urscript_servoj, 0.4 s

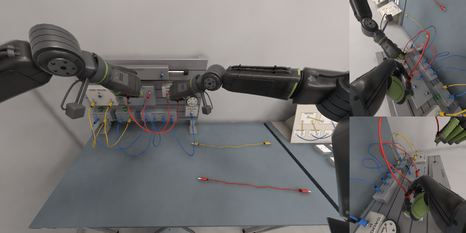R joints 112 30 -108 93 98 -29 -41, 590 -11 1142, 66 5 -75, -4 100 3, 3, tips 17 33 107, 18 57 108, 7 45 63, -11 43 56, -22 42 51. L joints 114 54 -82 119 84 -70 -26, 482 165 1228, 66 30 -69, -21 95 21, 3, tips 17 -32 107, 19 -56 109, 6 -45 64, -11 -43 57, -22 -42 52. Torso joints 465. Base. Head 0 40. Camera 109 1 1443, 76 0 -65, 0 -100 0
servoj([1.9613, 0.5315, -1.8859, 1.6210, 1.7129, -0.5067, -0.7144]) # right
rq_move(246) # right
set_thumb([0.017, 0.033, 0.107]) # right
set_index([0.018, 0.057, 0.108]) # right
set_middle([0.007, 0.045, 0.063]) # right
set_ring([-0.011, 0.043, 0.056]) # right
set_little([-0.022, 0.042, 0.051]) # right
servoj([1.9838, 0.9350, -1.4334, 2.0737, 1.4675, -1.2296, -0.4576]) # left
rq_move(246) # left
set_thumb([0.017, -0.032, 0.107]) # left
set_index([0.019, -0.056, 0.109]) # left
set_middle([0.006, -0.045, 0.064]) # left
set_ring([-0.011, -0.043, 0.057]) # left
set_little([-0.022, -0.042, 0.052]) # left
set_torso([0.465])
set_base([0.000, 0.000, 0.0000])
set_head([-0.0005, 0.7002])

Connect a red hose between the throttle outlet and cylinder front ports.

servoj([1.9291, 0.5207, -1.8461, 1.5625, 1.7798, -0.5448, -0.8065]) # right
rq_move(255) # right
set_thumb([0.017, 0.037, 0.105]) # right
set_index([0.020, 0.052, 0.104]) # right
set_middle([0.007, 0.046, 0.063]) # right
set_little([-0.021, 0.042, 0.051]) # right
rq_move(254) # left
set_thumb([0.018, -0.034, 0.105]) # left
set_index([0.020, -0.051, 0.106]) # left
set_ring([-0.011, -0.043, 0.056]) # left
set_base([0.000, 0.000, 0.0001])
